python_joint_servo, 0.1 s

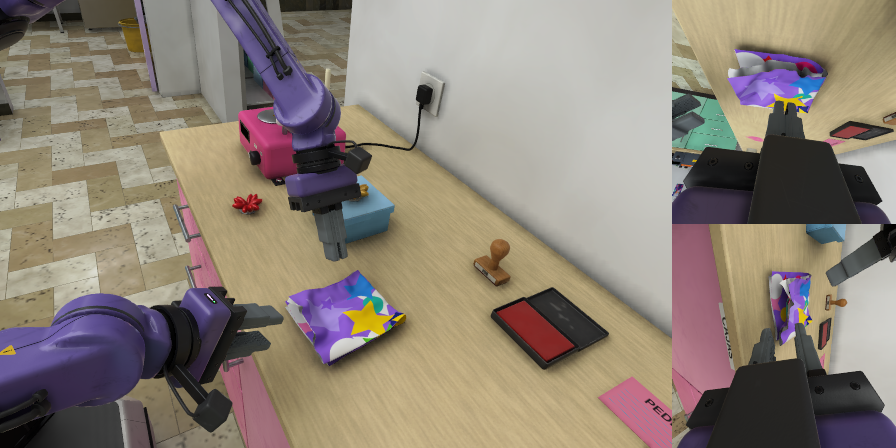R joints 78 27 79 86 77 19 84, 592 67 77, 39 74 -55, 26 48 84, 28. L joints 125 25 18 85 -5 -27 141, 636 224 95, 36 -32 -88, 67 74 0, 3. Torso joints 790. Camera 759 -252 517, -20 77 -60, 95 30 7
right.servo_j([1.365, 0.476, 1.376, 1.509, 1.343, 0.330, 1.464])
right.gripper.move(0.028)
left.servo_j([2.175, 0.434, 0.312, 1.491, -0.092, -0.479, 2.458])
left.gripper.move(0.003)
torso.move(0.790)

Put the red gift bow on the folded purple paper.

right.servo_j([1.369, 0.502, 1.375, 1.534, 1.348, 0.330, 1.457])
left.servo_j([2.255, 0.435, 0.265, 1.556, -0.093, -0.505, 2.484])
left.gripper.move(0.043)
